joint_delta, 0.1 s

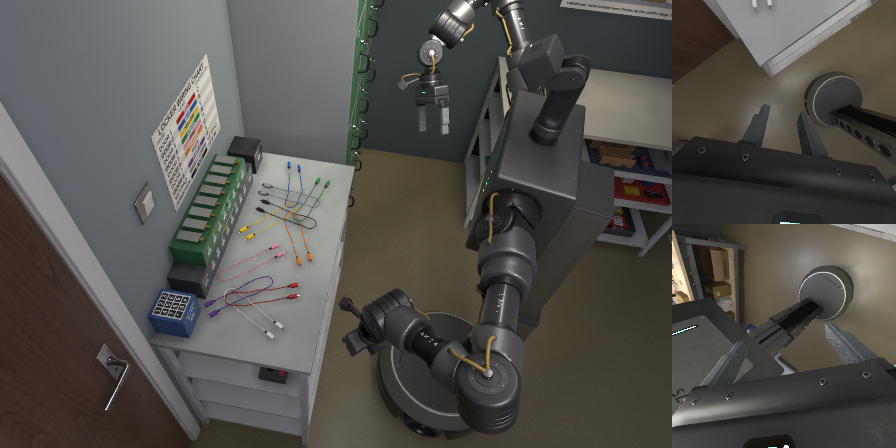R joints -38 141 52 134 -26 43 156, 317 -140 480, -34 44 -83, 58 -60 -55, 110. L joints 40 100 -57 135 -58 -6 91, 307 477 260, 21 -15 -97, -56 -83 0, 40. Torso joints 929. Base. Camera 218 988 1348, 20 -60 -77, -93 -37 5

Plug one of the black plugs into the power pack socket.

R500499499500499501498500 L500498502501496499503500 B506500441
